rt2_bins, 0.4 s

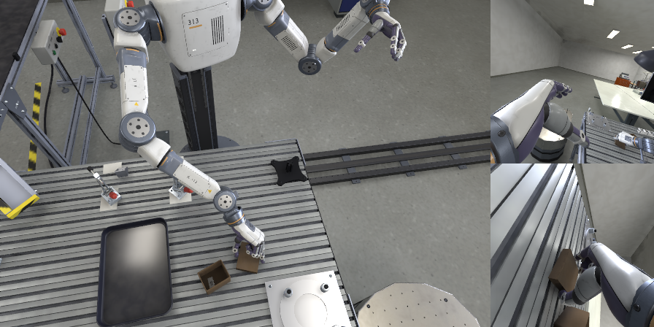R 754 -180 19, 48 -40 -78, 64 77 0, 49, tips 16 4 123, 15 93 127, 6 43 74, -10 41 66, -21 39 60. L 502 387 450, 41 -78 -47, -89 -23 -39, 96, tips 15 12 123, 21 -106 124, 4 -106 125, -13 -107 122, -28 -104 102. Base. Camera 990 -350 1001, -48 29 -83, 49 87 2

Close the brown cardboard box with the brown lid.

0 128 128 128 128 128 128 152 128 134 131 128 121 130 128 128 126 128 128 126 128 128 126 128 128 128 128 128 128 0 128 128 128 128 128 128 128 128 128 128 128 128 128 128 128 128 128 128
